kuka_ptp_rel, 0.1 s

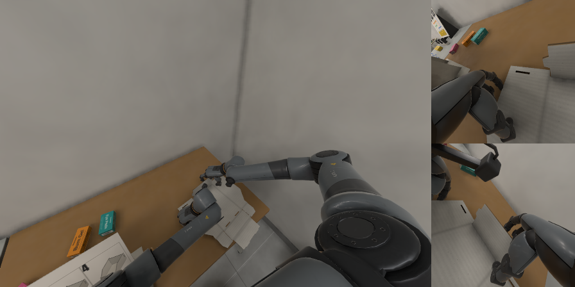R joints 43 62 -78 93 70 -13 -3, 581 -205 75, 11 9 -99, 69 71 14, 39, tips 17 8 116, 27 84 117, 6 43 74, -13 40 67. L joints 34 -2 -69 65 14 -100 142, 454 -53 15, -5 -16 -99, -30 -94 17, 40, tips 17 -9 115, 28 -88 117, 6 -44 75, -13 -40 67. Torso joints 844. Base. Camera 122 -33 760, 71 -31 -64, -41 -91 0

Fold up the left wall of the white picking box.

R: PTP_REL {A1 -0.28, A2 0.01, A3 0.21, A4 0.13, A5 -0.66, A6 -0.02, A7 0.43}
R: GRIP(39.3)
L: PTP_REL {A1 1.04, A2 0.57, A3 -0.73, A4 1.29, A5 1.57, A6 -0.85, A7 0.83}
L: GRIP(37.9)
